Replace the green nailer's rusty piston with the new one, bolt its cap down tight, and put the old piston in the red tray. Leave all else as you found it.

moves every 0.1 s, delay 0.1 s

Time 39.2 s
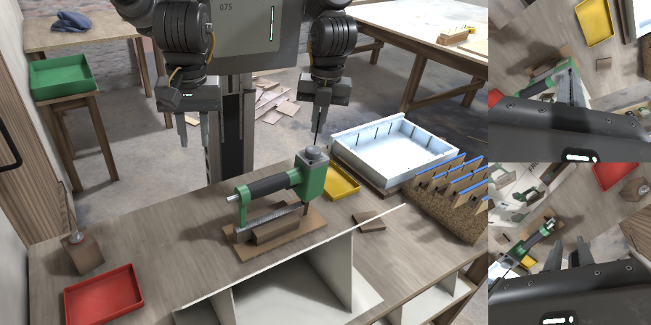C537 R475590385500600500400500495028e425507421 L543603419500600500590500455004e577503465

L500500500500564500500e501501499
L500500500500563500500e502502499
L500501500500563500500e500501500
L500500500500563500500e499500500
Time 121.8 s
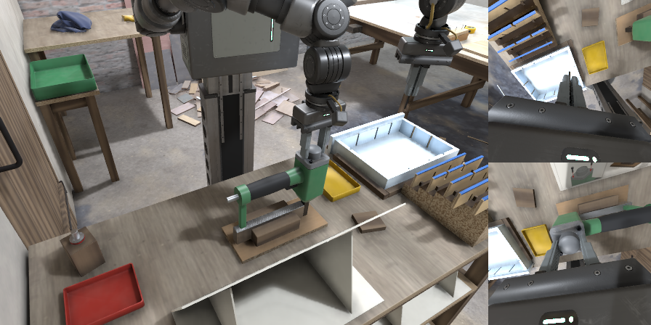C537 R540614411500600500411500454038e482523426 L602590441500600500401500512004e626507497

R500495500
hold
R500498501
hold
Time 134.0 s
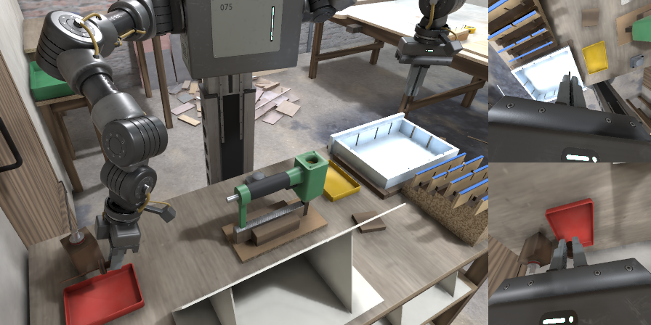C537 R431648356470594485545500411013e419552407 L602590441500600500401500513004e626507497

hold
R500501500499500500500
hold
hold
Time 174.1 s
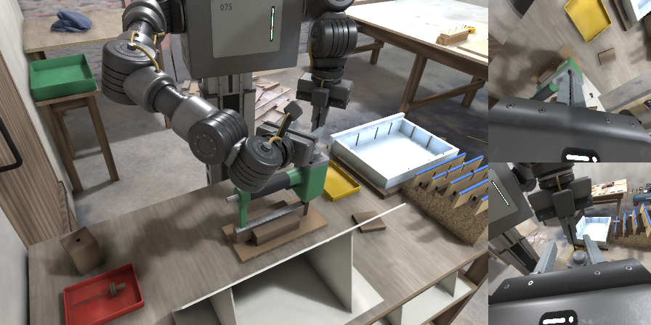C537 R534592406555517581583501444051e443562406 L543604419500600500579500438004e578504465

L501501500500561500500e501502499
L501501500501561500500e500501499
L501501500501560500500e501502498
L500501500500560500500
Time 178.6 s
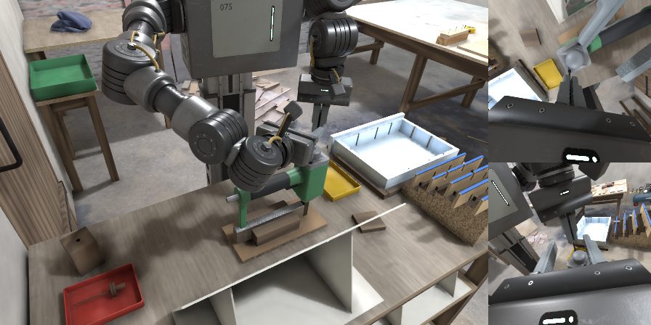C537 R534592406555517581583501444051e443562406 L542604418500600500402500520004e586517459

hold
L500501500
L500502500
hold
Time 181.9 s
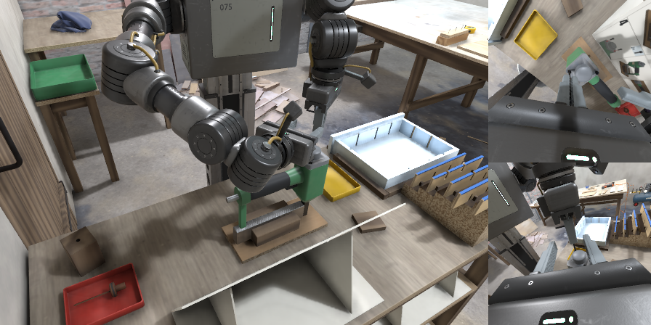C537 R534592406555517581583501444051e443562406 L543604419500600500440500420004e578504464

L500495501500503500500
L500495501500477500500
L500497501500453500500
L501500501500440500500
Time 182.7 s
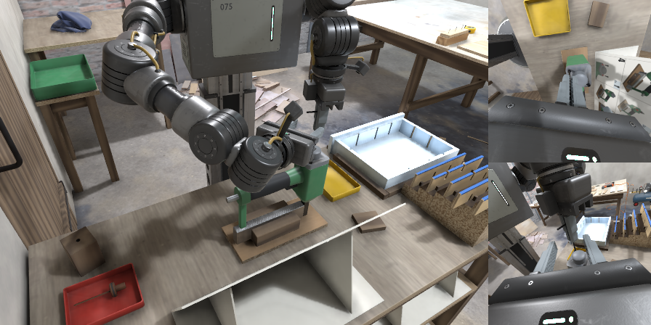C537 R534592406555517581583501444051e443562406 L543603419500600500533501405004e584510462

L499500502500436500500
L500500501500436500500e503506498
L499500500500437500500
L499500500500437499500
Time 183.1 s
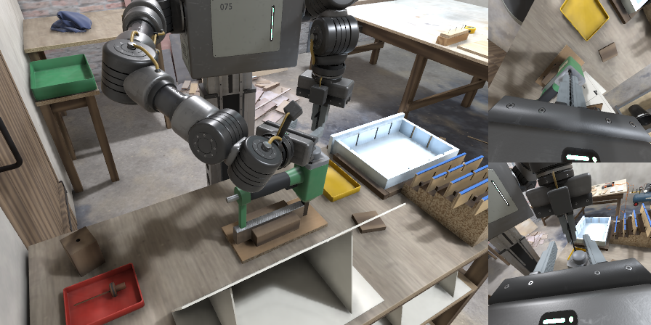C537 R534593406555517581583501444051e443562406 L543603419500600500594500466004e586514461

L499500500500436500500e503508496
L499500500500436500500e500501499
L499499500500437500500
L499500500500437500500e498499500
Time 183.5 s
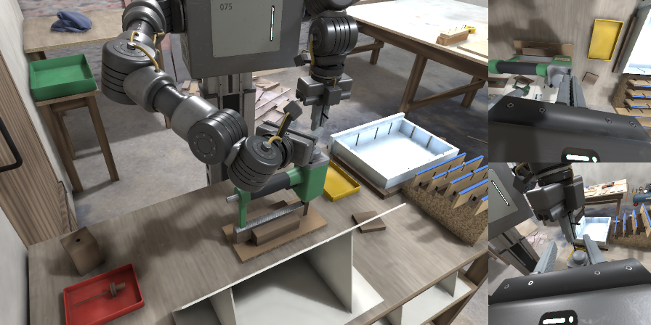C537 R534592406555517581583501444051e443562406 L542603419500600500586500551004e586516460

L499500499500437500500
L500500499500437500500e498497501
L500500500500437500500
L500500499500436500500e499498501
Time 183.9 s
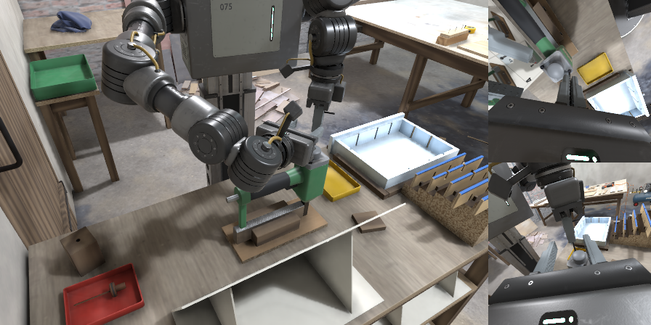C537 R534592406555517581583501444051e443562406 L542603419500600500515500599004e586516459

L500500499500436500500e500500500
L501500499500436500500e498497501
L500500500500436500500e501501500
L500500500500436500500e501501500
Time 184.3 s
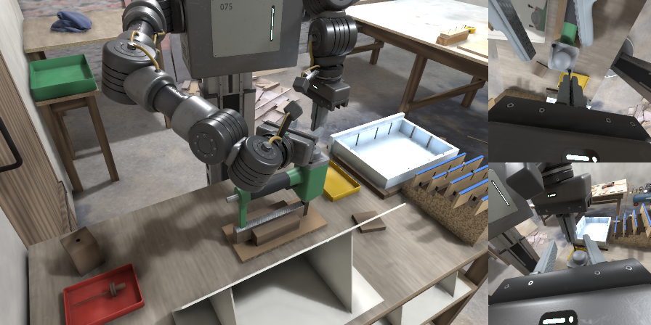C537 R534592406555517581583501444051e443562406 L542603418500600500432500574004e586516459

L501500500500441500500e501500500
L501501500500462500500
L500502500500484501500
L500504500500497501500
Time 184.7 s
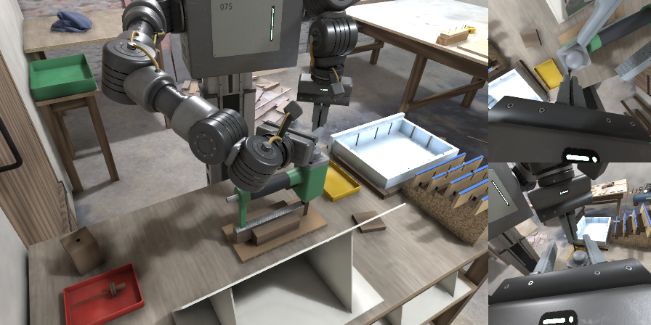C537 R534592406555517581583501444051e443562406 L542603418500600500401500516004e586517459

L500504500
hold
hold
L499501500500523499500
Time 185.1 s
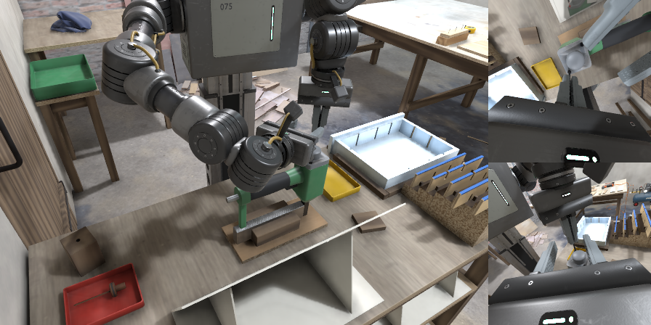C537 R534592406555517581583501444051e443562406 L542604418500600500401500515004e586517459

L499501501500547499500e493490504
L499501501500560500500
L499501501500561500500e494487506
L499501501500561500500
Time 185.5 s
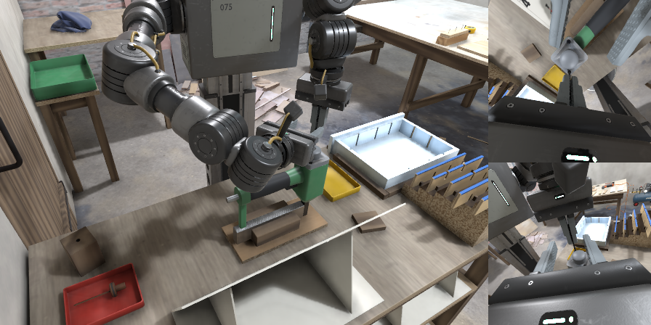C537 R534592406555517581583500444051e443562406 L542604418500600500428500569004e584513461

L500501501500561500500
L500501501500562500500e492488505
L500501501500561500500
L500501501500561500500
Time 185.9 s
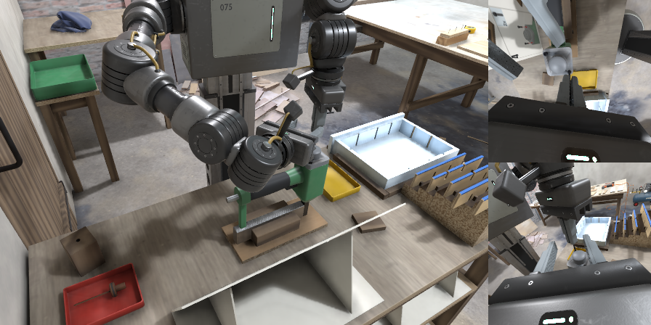C537 R534592406555517581583501444051e443562406 L542604419500600500505500600004e581508463

L500501501500561500500e490488505
L500501501500561500500
L501501501500561499500e495495502
L501501501500561500500
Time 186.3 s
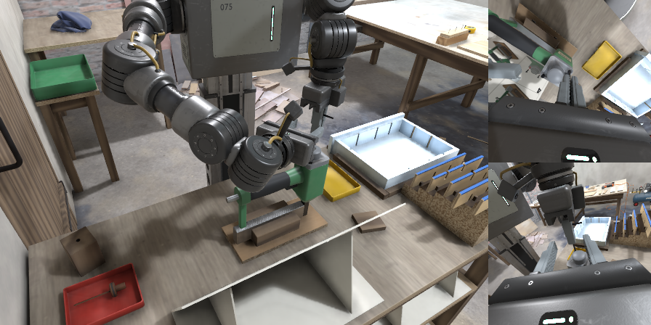C537 R534592406555517581583501444051e443562406 L542604419499600500578500562004e578504464

L501501500500561500500e501501500
L501501500500561500500e501501499
L501501500500560500500e501502499
L501501500500561500500e502502499
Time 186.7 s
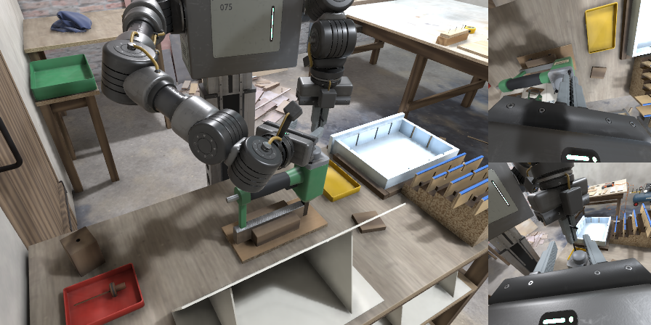C537 R534592406555517581583501444051e443562406 L543604419500600500598500482004e578504464

L501501500500561500500
L500501500500561500500e500501499
L500501500500561500500
L500501499501561500500e501503498
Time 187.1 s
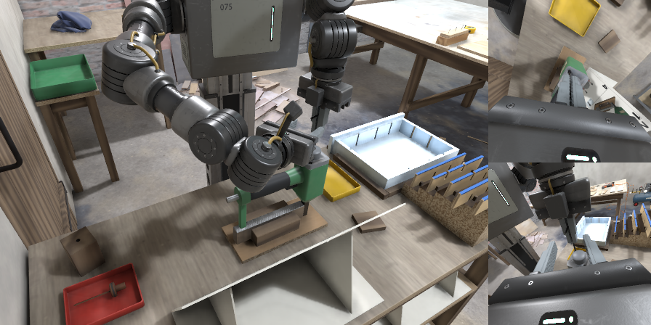C537 R534592406555517581583501444051e443562406 L543605419500600500551499414004e577504465

L500501499501561500500e501503498
L500501499501561500500e501503498
L500501499500559500500
L499501500500549500500
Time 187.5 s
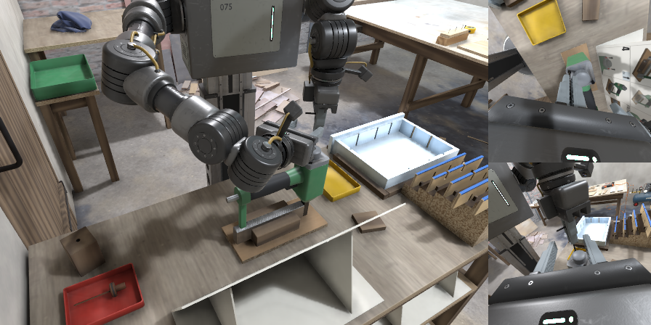C537 R534592406555517581583501444051e443562406 L543605419500600500469500405004e577504464

L499501500500537500500
L499498500500521500500
L500496500501504500500
L500495501500476501500
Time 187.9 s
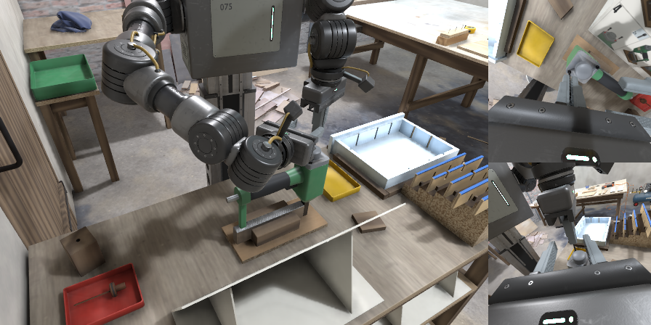C537 R534593406555517581583501444051e443562406 L543604418501600500431500427004e575503465

L500495501500452501500
L501498501500439500500
L501500501500437500500
L500501500500437500500
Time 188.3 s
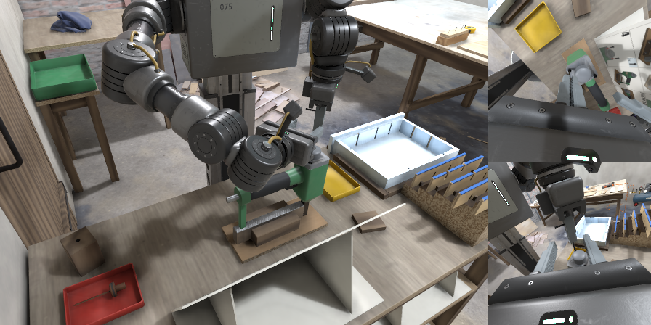C537 R534592406555517581583500444051e443562406 L543603419500600500479500402004e579505464

L499500501500437500500e508510496
L500500501500437499500
L499499501500437499500
L499499500500437500500
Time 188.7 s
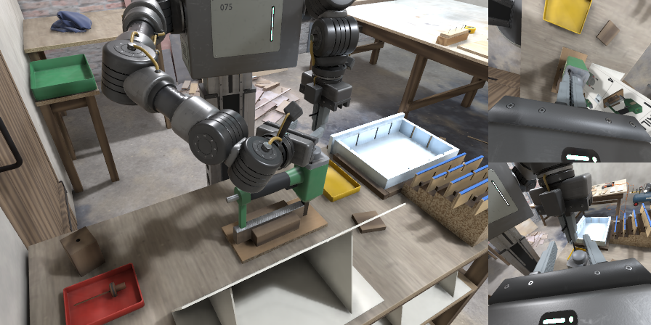C537 R534592406555517581583501444051e443562406 L543603419500600500570500429004e583511462

L499500500500437500500e507511496
L500501501500436500500e504507497
L499500501500436500500
L499499500500436500500
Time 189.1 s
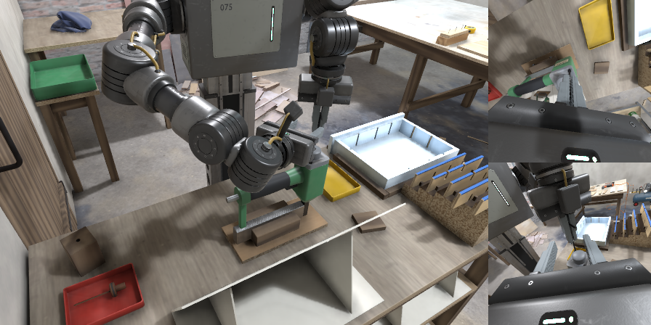C537 R534592406555517581583501444051e443562406 L543603419500600500600500510004e586515460

L499500500500437500500e501505498
L500501500500436500500e499501499
L499500500500436500500e498498500
L499499500500436500500e499500500
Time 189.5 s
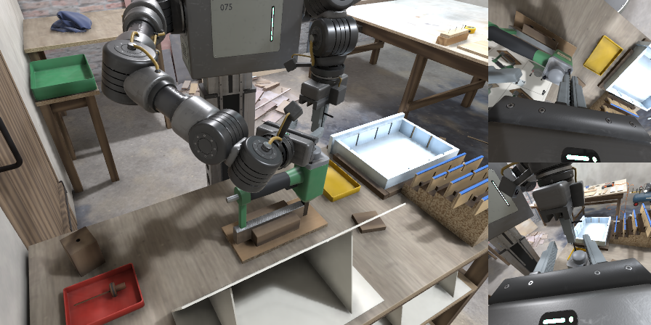C537 R534592406555517581583501444051e443562406 L542603419500600500555500583004e586516460

L499499499500436500500e499501499
L500500499500437500500e499500500
L501500499500437500500e499499500
L501500500500436500500e499499500
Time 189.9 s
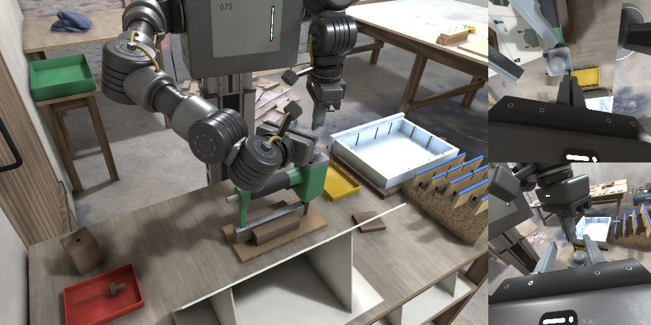C537 R534592406555517581583501444051e443562406 L542603419500600500470500595004e586516460

L500499500500436500500e500500500
L500500500500437500500e499499500
L501500500500441500500
L501501500500462500500
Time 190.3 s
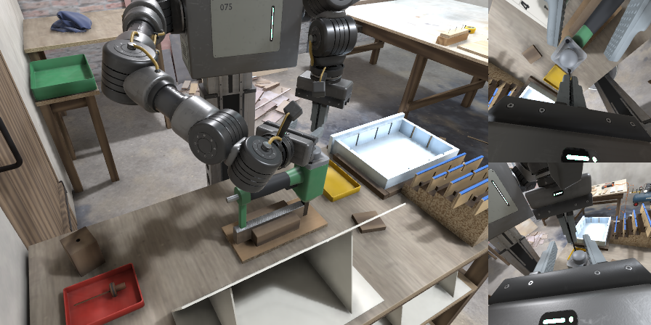C537 R534592406555517581583501444051e443562406 L542603418501600500407501537004e586516459

L501503500500484501500
L500504500
L500504500
hold
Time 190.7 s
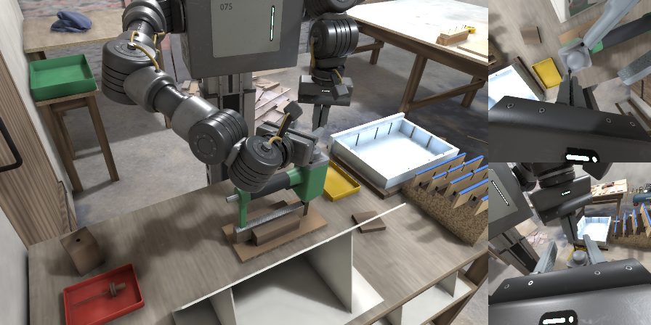C537 R534592406555517581583501444051e443562406 L543604418500600500401500514004e587518459

hold
hold
L499502500
L499500500
hold
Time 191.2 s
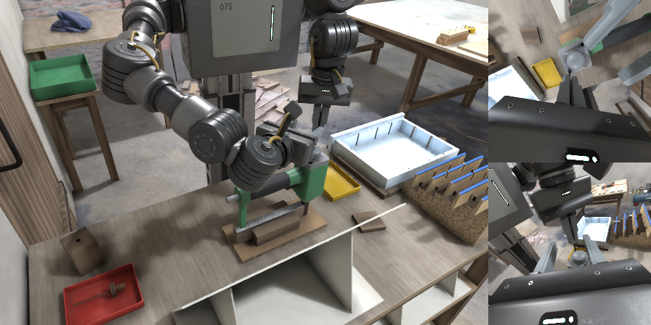C537 R534592406555517581583501444051e443562406 L543604418500600500401500514004e587518459

L498501499
hold
L499501499
L500502500
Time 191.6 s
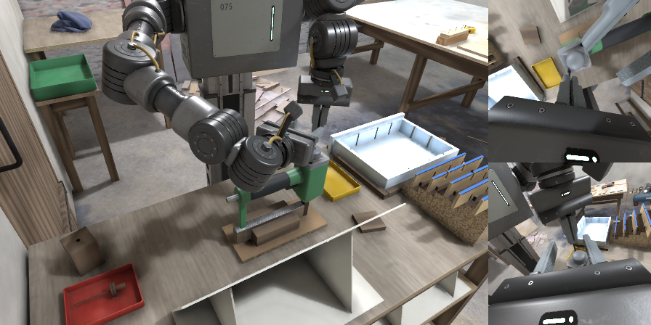C537 R534592406555517581583501444051e443562406 L542604418500600500401500514004e586518458

L500503500
L500503500500500500500
hold
hold
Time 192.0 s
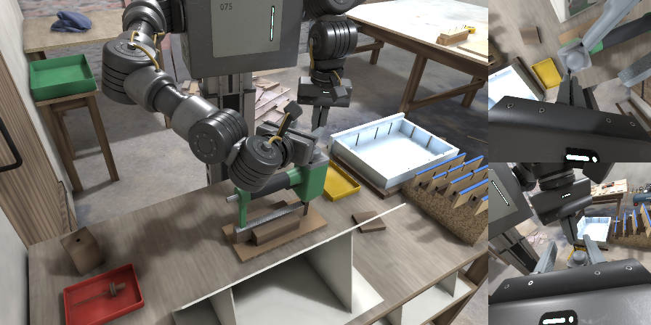C537 R534592406555517581583501444051e443562406 L542605418500600500401500514004e586518458

L500501500500523500500e497493503
L499501500500547500500
L499501501500560500500
L499501501500561500500e494488505
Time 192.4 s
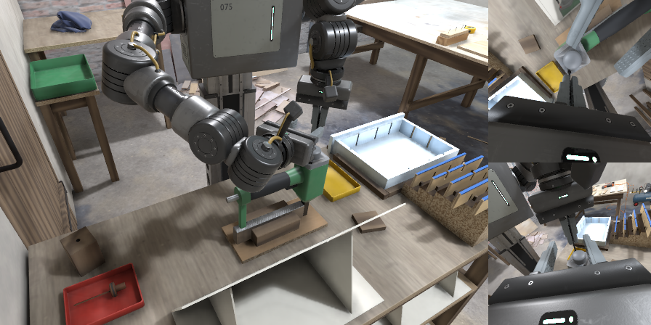C537 R534592406555517581583501444051e443562406 L542605418500600500415500552004e585515460

L499501501500561500500
L500501501500561500500
L500501501500560500500e493489504
L500501501500560500500
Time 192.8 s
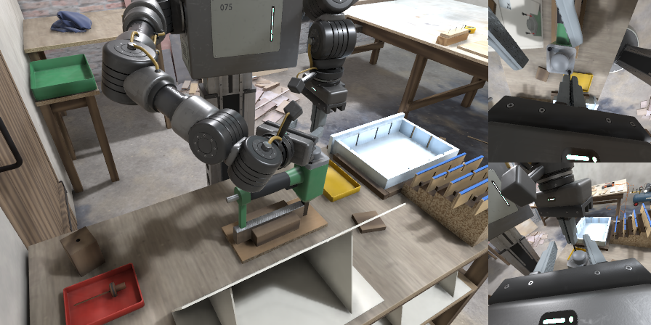C537 R534592406555517581583501444051e443562406 L542605419500600500484500599004e582510462

L500501501500561500500
L500501500500561500500e490488505
L500501500500561500500
L500501500500560500500
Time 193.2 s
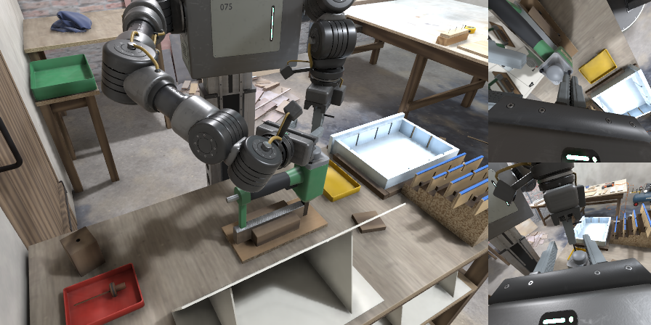C537 R534592406555517581583501444051e443562406 L542605419500600500563500577004e579506464

L500501500500561500500e496496502
L501501500500561500500e501500501
L501501500500561500500
L501501500500561501500e503502499
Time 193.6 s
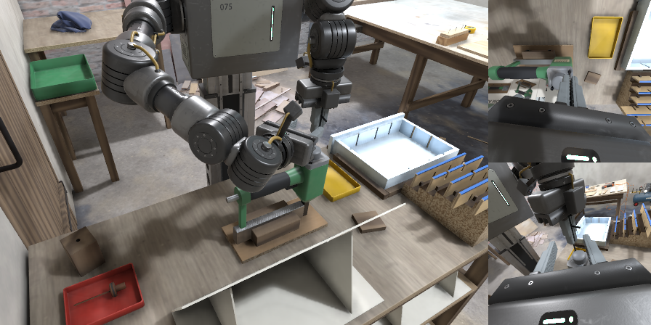C537 R534592406555517581583501444051e443562406 L542605419500600501600500504004e577504464

L501501500499561500500
L501501500500561500500e503502499
L500501499500561500500
L500501499501561500500e502503498
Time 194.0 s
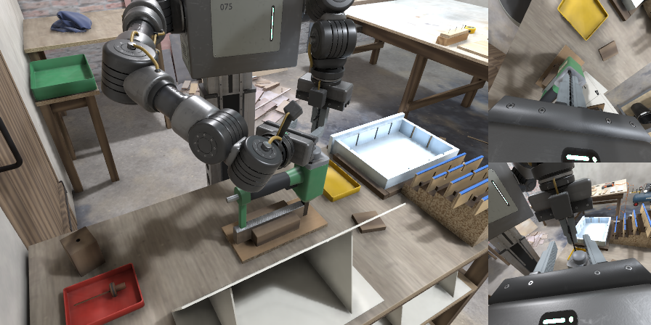C537 R534592406555517581583500444051e443562406 L543605419500600500568500427004e577504464

L500501499500561500500e502503499
L500501499500561501500e502502499
L500501499500560501500e502502499
L500501500500559500500
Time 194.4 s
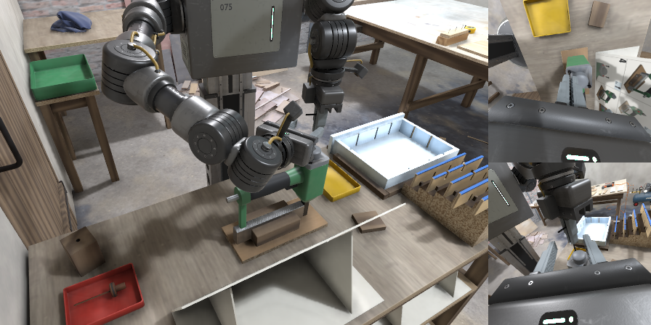C537 R534592406555517581583501444051e443562406 L543605419500600500490500401004e578505464

L500501500500548500500
L500500500500536500500
L500498500501520500500
L500495500501504500500
